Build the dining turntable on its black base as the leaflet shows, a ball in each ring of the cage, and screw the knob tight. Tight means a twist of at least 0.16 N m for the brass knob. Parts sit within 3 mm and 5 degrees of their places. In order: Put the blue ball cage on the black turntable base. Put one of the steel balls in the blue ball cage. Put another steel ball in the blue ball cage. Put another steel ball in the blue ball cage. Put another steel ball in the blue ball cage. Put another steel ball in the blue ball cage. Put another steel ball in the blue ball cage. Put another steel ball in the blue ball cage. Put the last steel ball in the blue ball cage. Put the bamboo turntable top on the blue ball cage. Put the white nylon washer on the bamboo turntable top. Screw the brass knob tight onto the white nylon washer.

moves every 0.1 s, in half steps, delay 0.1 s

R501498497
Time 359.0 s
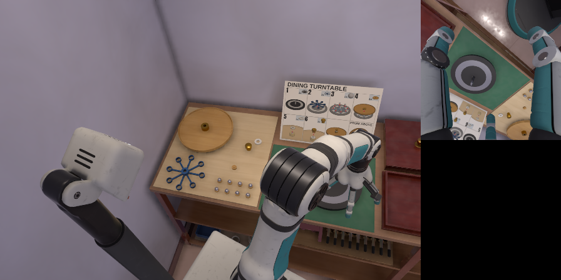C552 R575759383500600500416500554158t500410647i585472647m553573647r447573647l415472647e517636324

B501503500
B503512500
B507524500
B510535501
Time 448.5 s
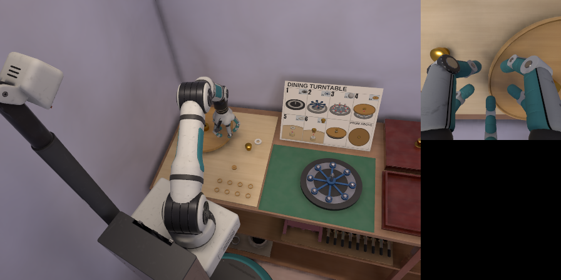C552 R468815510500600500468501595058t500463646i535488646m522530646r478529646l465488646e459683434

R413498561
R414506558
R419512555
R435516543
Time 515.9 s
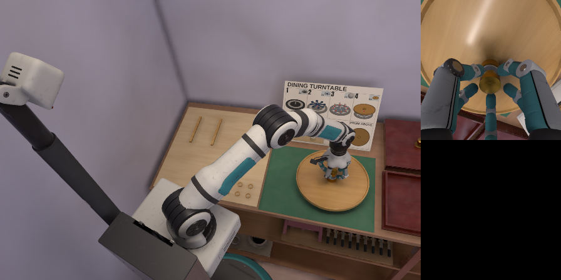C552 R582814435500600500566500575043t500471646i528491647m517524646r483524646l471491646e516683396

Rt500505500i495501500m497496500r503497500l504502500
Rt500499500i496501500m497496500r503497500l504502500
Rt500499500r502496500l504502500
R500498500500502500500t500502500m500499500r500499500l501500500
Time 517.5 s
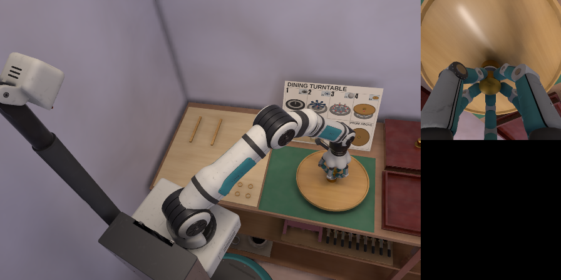C552 R581814434500600500590500457027t500477646i520493646m512517645r487517645l479494645e517683396

R498496501500574500500
R498496501500572500500
R498494501500572500500t500521487l529505480
R499494503499574498500
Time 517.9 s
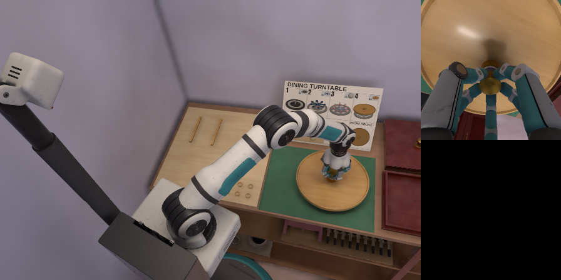C552 R581814434499600500560500420027t500478646i520493646m512516645r488517644l479495645e517683396

R499494503501576497500i473513480m482477480r514477482l529502481
R501494502502572499500t500521487i472515479m480477479r513475481l531500480
R501494502500554500500t500522487i471516478m478477478r512473481l532499480
R499498498500488500500i472519477m475478477r510471480l533495479
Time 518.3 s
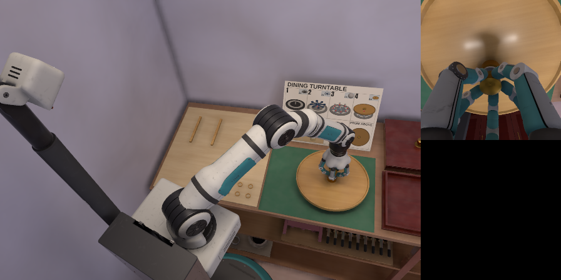C552 R581814434500600500511500401027t500478645i518489645m516514645r492520644l478499644e517683396

Ri473522477m473480477r507470481l533491480
R497498499500490500500t500523486
R497498499
Ri473522477m476479478l534492479
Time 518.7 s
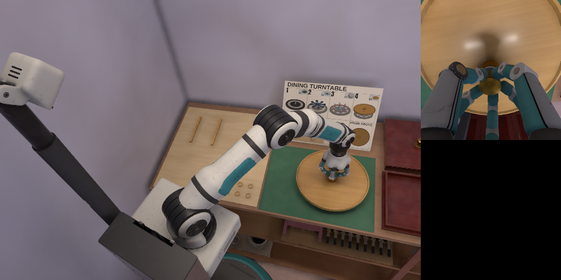C552 R581814434500600500516500401026t500478645i519490645m514515645r491519644l478498645e517683396

Rt500518490i476515483m481484484r511479486l528497484
R497496499t500506497i492506496m493494496r503492496l510499496
Rt500499500i500499500m500500501r499500500l500500501
Ri501500500m500501500l500499500
Rt500499500r499500500l500499500
Ri500501499m500500499l500499499
R499494498t500498499i502500499m501502499r498501499l498498499
R499478498t500493500i509499500m504508500r494505500l493495500
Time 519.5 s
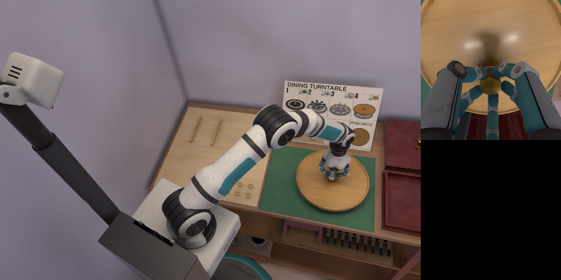C552 R581814434500600500515500401032t500475646i521488646m516517646r490521645l476498645e516683396

R497458495t500491500i513500500m505511500r490508500l490492500
R494436485t500493501i510500501m503509501r492506502l493494501
R488420472i505501501l497496501
R484414454
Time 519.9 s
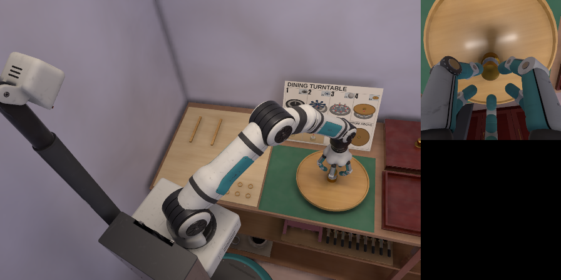C552 R579801431500600500515500401051t500467646i532489646m520527646r481528646l468491646e513673392

R481416441l500499501
R478422436
R478432436
R482446446
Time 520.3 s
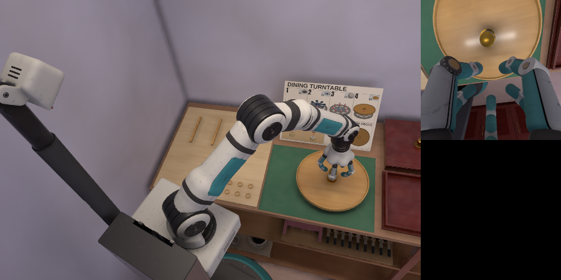C552 R576786420500600500515500401052t500466646i532489647m520527646r480528646l467490647e507661385

R487460459
R494478478
hold
R497498499
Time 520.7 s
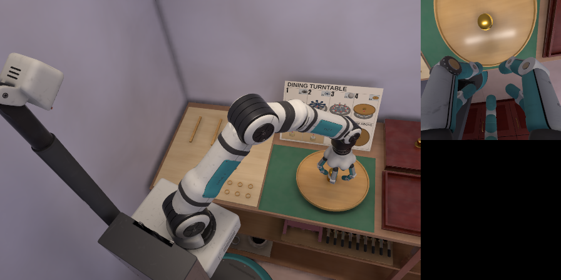C552 R574779413500600500515500401052t500466646i532489647m520527646r480528646l467490647e502654379

hold
hold
hold
hold
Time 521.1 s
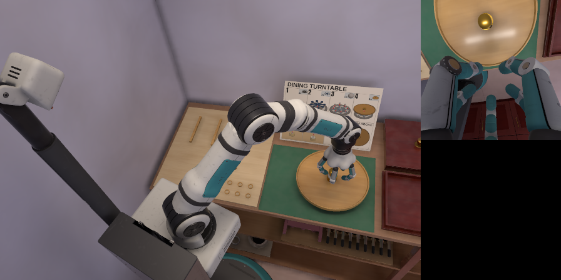C552 R574779413500600500515500401052t500466646i532489647m520527646r480528646l467490647e502654379

hold
hold
hold
hold
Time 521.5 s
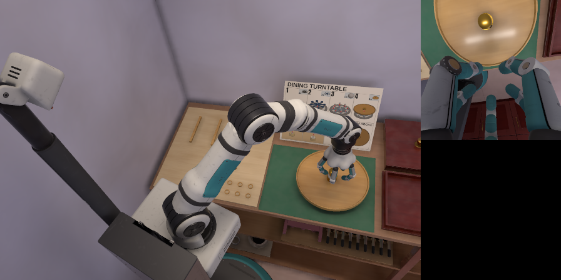C552 R574779413500600500515500401052t500466646i532489647m520527646r480528646l467490647e502654379

done
